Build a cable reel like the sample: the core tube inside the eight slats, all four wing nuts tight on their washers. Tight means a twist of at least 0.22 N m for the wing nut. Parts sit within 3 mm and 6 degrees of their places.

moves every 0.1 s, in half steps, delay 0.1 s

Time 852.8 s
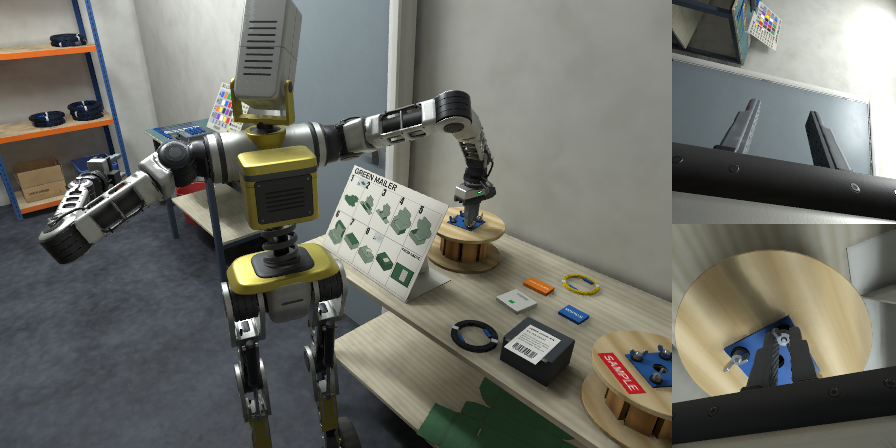C526 R602662586500600500409500459013e570562541 L330614605506500600500400500050e351614483

R500502500500598500500
R500502500500596500500
R500500500500596500500
R500500500499598502500
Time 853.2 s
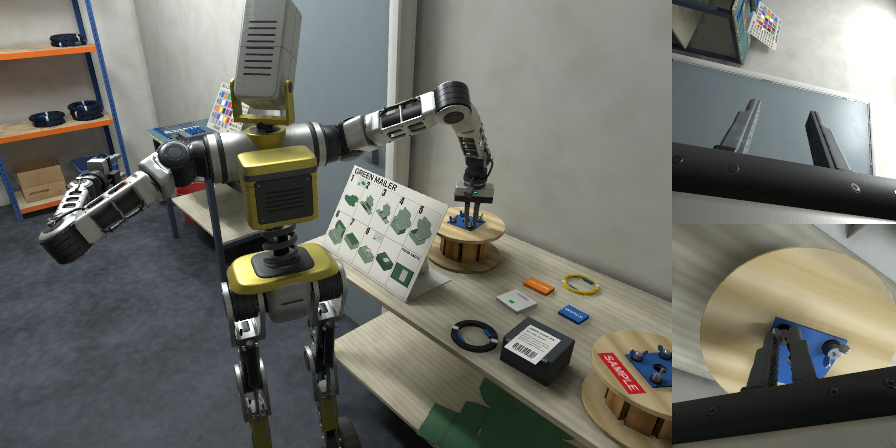C526 R602662586500600500404500529013e570557545 L330614605506500600500400500050e351614483

R500500500499598502500
R500500500500598500500
R500500500500598500500
R500500500500596500500
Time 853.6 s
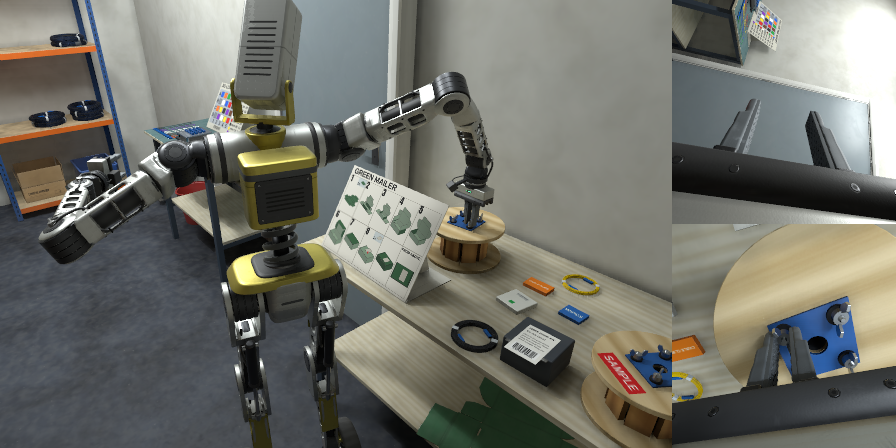C526 R602662586500600500448500585013e570553551 L330614605506500600500400500050e351614483

R500500500500596500500
R500500500500598500500
R499502502500598500500
R499502502500596500500
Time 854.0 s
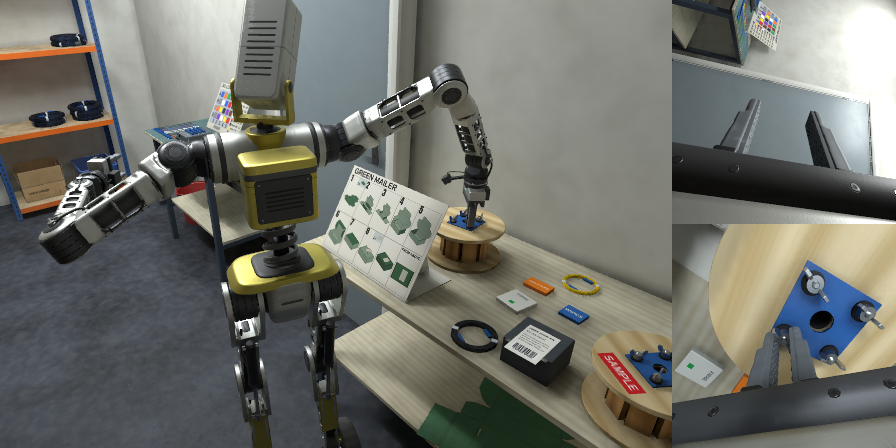C526 R602662586500600500517500599013e569550558 L330614605506500600500400500050e351614483

R499502502500596500500
R499502502500598500500e498494518
R499502502500598500500e502500501
R499502502500596500500e500502496
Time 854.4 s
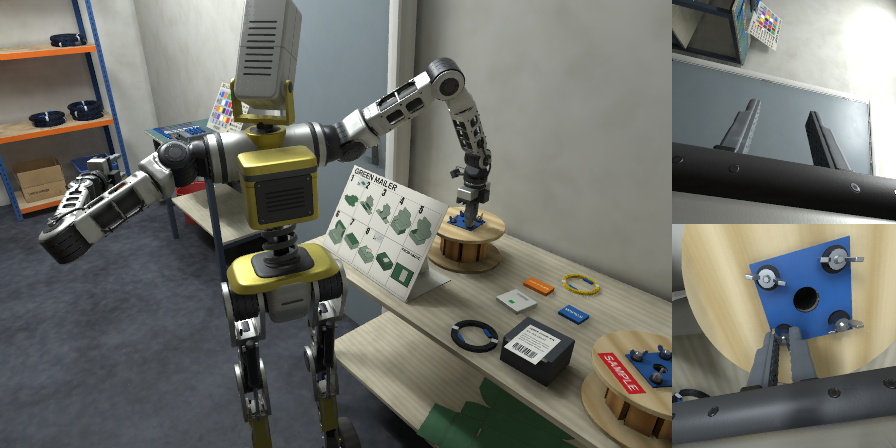C526 R602662586500600500578500563013e568547564 L330614605506500600500400500050e351614483

R499502502500596500500e501502498
R499502502502590501500e501502503
R499502502502558501500e501500503
Re500502500
